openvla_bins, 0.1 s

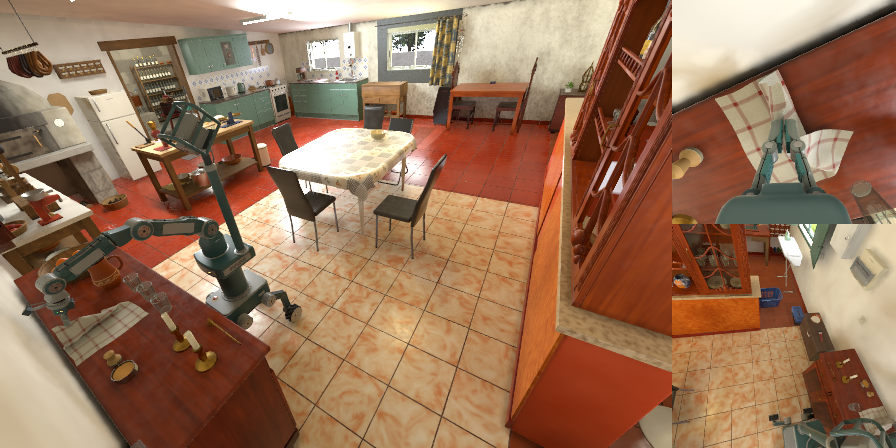R -1128 413 1170, -11 90 43, -59 -41 70, 2. Base. Camera 1000, -10 -82 -56

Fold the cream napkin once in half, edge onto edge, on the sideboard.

138 137 124 122 132 125 19 128 128 128
